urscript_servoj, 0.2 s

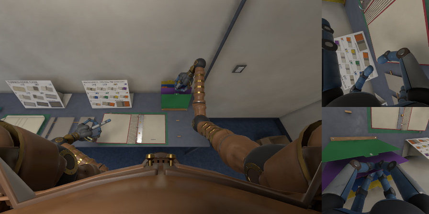R joints 0 29 3 83 27 -113 -38, 726 -145 249, -3 45 -89, 72 63 29, 4, tips 0 -14 177, 11 -3 176, 1 9 178, -7 -1 178. L joints 30 -12 32 113 52 -95 -33, 406 507 166, 65 -30 -70, -74 -44 -51, 24, tips 0 22 162, 143 0 160, 0 -22 163, -146 0 158. Torso joints 642. Base. Head 0 60. Camera 102 1 1011, 49 0 -87, 0 -100 0
servoj([0.0071, 0.5029, 0.0591, 1.4477, 0.4717, -1.9646, -0.6569]) # right
rq_move(250) # right
set_thumb([0.000, -0.014, 0.177]) # right
set_index([0.011, -0.003, 0.176]) # right
set_middle([0.001, 0.009, 0.178]) # right
set_ring([-0.007, -0.001, 0.178]) # right
servoj([0.5162, -0.2112, 0.5664, 1.9663, 0.9136, -1.6509, -0.5695]) # left
rq_move(224) # left
set_thumb([0.000, 0.022, 0.162]) # left
set_index([0.143, 0.000, 0.160]) # left
set_middle([0.000, -0.022, 0.163]) # left
set_ring([-0.146, 0.000, 0.158]) # left
set_torso([0.642])
set_base([0.000, 0.000, 0.0000])
set_head([-0.0010, 1.0513])

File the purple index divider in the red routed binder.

servoj([-0.0144, 0.5219, 0.1210, 1.4700, 0.6047, -2.0053, -0.6123]) # right
rq_move(255) # right
set_thumb([-0.001, 0.009, 0.161]) # right
set_index([-0.020, 0.004, 0.152]) # right
set_middle([0.000, -0.029, 0.146]) # right
set_ring([0.033, -0.002, 0.142]) # right
set_thumb([0.000, 0.022, 0.163]) # left
set_index([0.147, 0.000, 0.157]) # left
set_middle([0.000, -0.021, 0.162]) # left
set_base([0.000, 0.000, -0.0003])
